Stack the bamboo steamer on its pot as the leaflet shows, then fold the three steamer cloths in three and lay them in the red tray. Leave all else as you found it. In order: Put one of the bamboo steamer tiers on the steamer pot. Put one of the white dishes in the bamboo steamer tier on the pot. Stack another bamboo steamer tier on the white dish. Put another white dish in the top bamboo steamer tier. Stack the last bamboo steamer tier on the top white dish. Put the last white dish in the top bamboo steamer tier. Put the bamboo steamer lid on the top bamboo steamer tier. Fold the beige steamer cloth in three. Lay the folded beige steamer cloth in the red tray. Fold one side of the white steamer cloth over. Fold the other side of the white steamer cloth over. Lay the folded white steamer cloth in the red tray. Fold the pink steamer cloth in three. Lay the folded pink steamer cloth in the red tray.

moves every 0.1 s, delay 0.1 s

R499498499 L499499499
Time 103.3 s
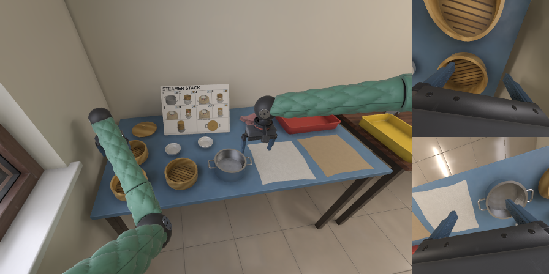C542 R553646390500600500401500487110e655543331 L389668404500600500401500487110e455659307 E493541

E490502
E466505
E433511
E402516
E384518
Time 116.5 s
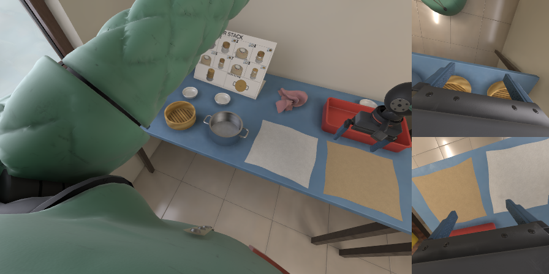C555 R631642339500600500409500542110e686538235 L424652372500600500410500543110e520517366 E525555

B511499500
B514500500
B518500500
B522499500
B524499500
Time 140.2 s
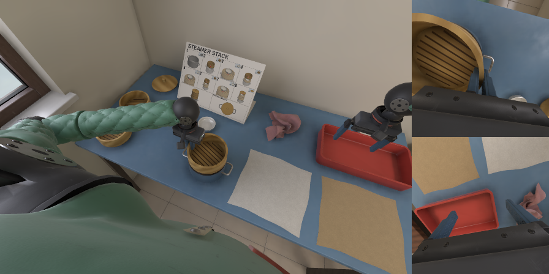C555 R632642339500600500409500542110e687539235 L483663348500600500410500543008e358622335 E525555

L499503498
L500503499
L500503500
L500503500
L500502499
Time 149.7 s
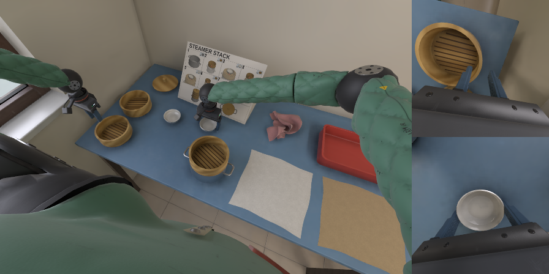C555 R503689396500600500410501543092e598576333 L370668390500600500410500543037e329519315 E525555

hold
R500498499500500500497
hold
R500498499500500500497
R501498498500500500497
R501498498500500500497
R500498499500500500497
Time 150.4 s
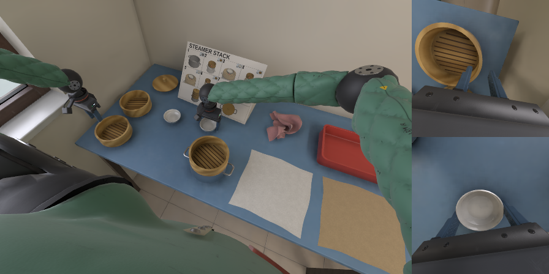C555 R503689396501600500410501543089e598576333 L370668390500600500410500543037e329518315 E525555

R500498499500500500497
R500490498500500500497
R500474498501500500497
R500463498501500500497e501483503
R500461497500500500497e502481502
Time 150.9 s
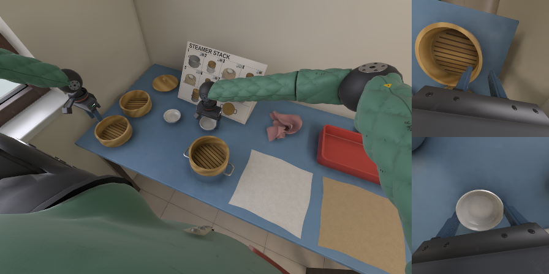C555 R503684396501600500410500543089e599573333 L370668390500600500410500543037e329518314 E525555

R500461497500500501497e502482502
R501462498500500500497e501483502
R500465497499500500497e499485502
R500464496e500484501
R500469492e500487501
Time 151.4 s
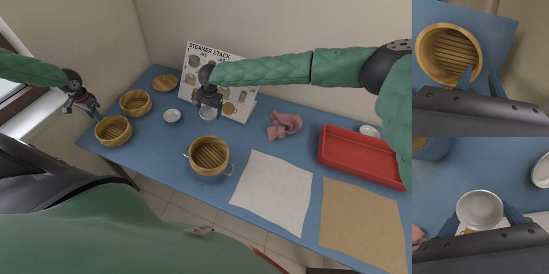C555 R503662395500600500410500543089e604558333 L370668390500600500410500543037e329518315 E525555

R500475487500500500497e501489500
R500481479
R501483473
R501492466
R500495463e505498498
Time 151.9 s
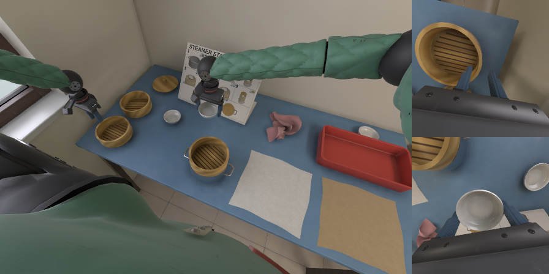C555 R503653387500600500410500543089e609553332 L370669390500600500410500543037e328519315 E525555

R499498460e505498498
R501499459e506499498
R502498459e506501497
R501498458e504500498
R501499458
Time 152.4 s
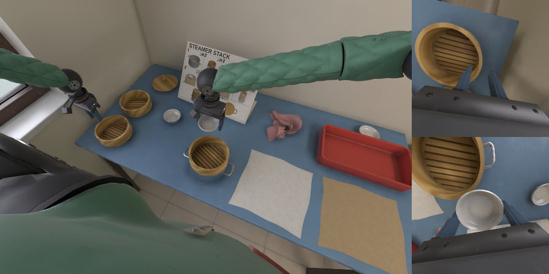C555 R503651366500600500410500543089e615549329 L370668390500600500410500543037e329518315 E525555

R501499458
R500499459
R498499460e500503500
R498503469e496504502
R499509483e495507503
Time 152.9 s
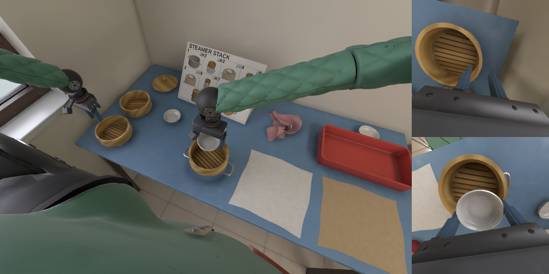C555 R502651342500600500410500543089e618548328 L369667390500600500410500543037e328518315 E525555

R501509494e496507502
R501506497e496507502
R501500499500500500497e498505501
R501498499500500500497
R500498499501500500497
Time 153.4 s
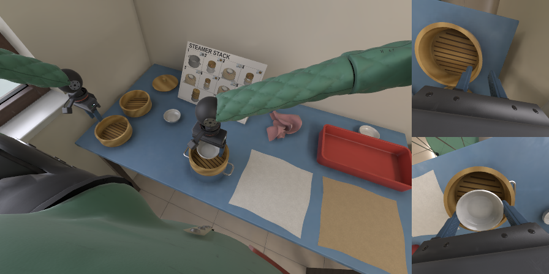C555 R502655340500600500410500543089e618551328 L370668390500600500410500543037e328519315 E525555

R500498498501500500497
hold
hold
R501499499500500500497
R501499499500500500497
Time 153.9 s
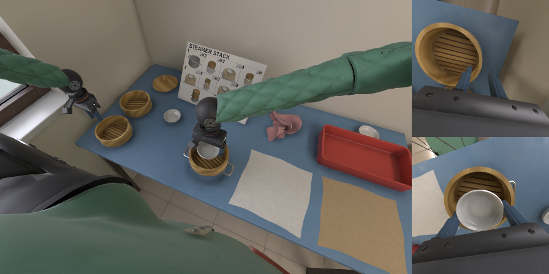C555 R502655340500600500410500543089e618551328 L369668390500600500410500543037e328519315 E525555

R500498499500500500497
R500498499500500500497
R500502498 L501501499
R501510498 L503508499
R501515498500500500497 L504512499
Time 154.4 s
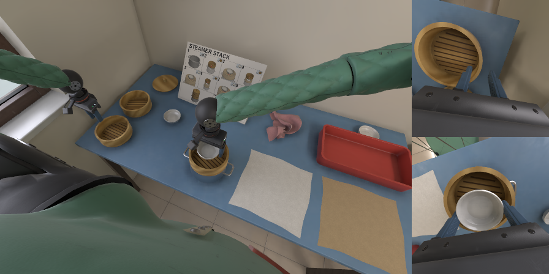C555 R502657340500600500410500543089e618552328 L370669391500600500410500543037e328519315 E525555

R501515499500500500497 L504513499
R501515498500500500497 L503513499
R501514497500500500497e496510502 L501513498
R501512497501500500497e496508502 L500512499
R501507498e495506502 L500511499
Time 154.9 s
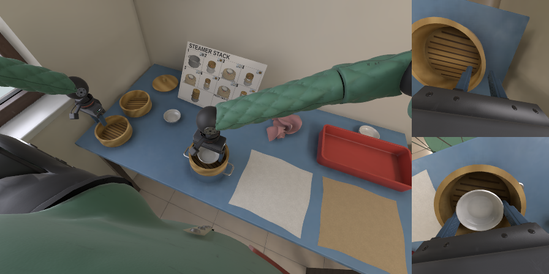C555 R503666339500600500410500543089e617558328 L371678391500600500410500543037e327528317 E525555

R501505498500500500500 L501511499
R501505498 L501511499
R501503498 L500508499
hold
hold
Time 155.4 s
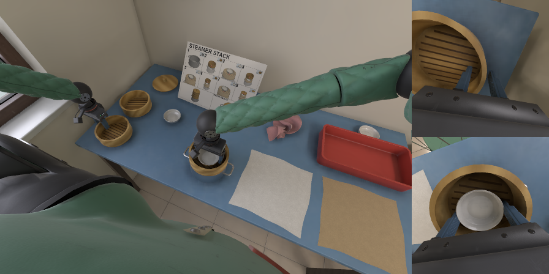C555 R503668339500600500410500543089e617559328 L371684391500600500410500543037e327533318 E525555

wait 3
R501500498500500500497 L501498499
R501500498500500500497 L501497498
L501497498
hold
hold
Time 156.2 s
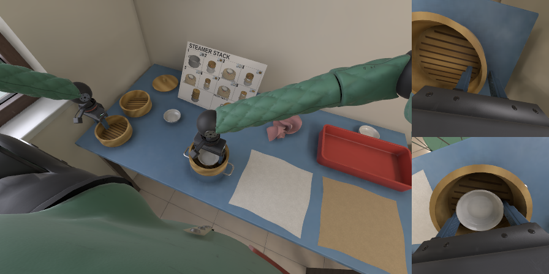C555 R503668339500600500410500543089e617559328 L371683391500600500410500543037e327533318 E525555

hold
hold
R501500499 L499499499
R502501499 L498499499
R502501499500500500497
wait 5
R501501499501500500514
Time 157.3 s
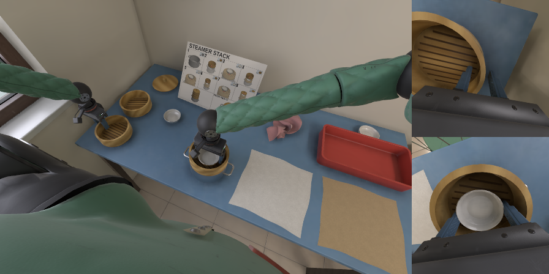C555 R503668339500600500410500543089e617559328 L371684391500600500410500543037e327533318 E525555

R501501499501500500510
R501501499500500500500
hold
hold
hold
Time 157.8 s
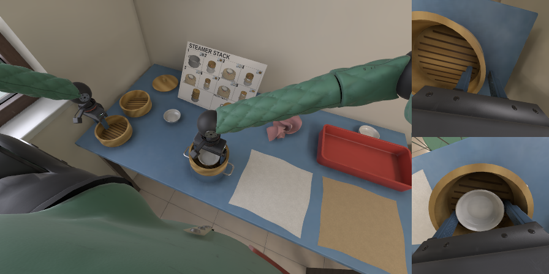C555 R503669339500600500410500543099e617560328 L371683391500600500410500543037e327533318 E525555

hold
hold
L500498499500500500493
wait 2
L501498499500500500493
hold
L500498498500500500493
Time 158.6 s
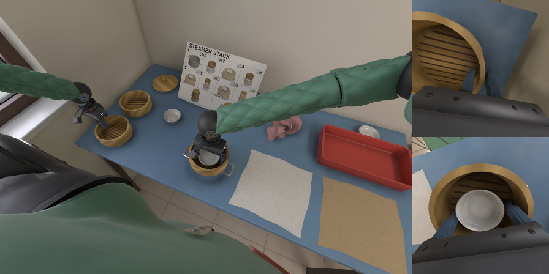C555 R503669339500600500410500543099e617560328 L370683391500600500410500543023e327533318 E525555

hold
L500499499501500500494
L501499499
L501498498500500500497
hold
